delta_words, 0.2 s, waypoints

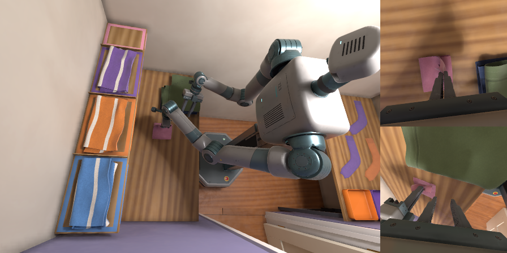R 159 1096 497, -23 80 -56, 96 27 -1, 44. L 19 1164 430, -11 99 -4, 0 4 100, 4. Base. Camera 1202, 16 92 35, 98 -17 0

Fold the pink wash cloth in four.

R right 0 tipaway 0 L right 3 up 15 near 10 tipaway 2 tipleft 1 open 1 B500500500
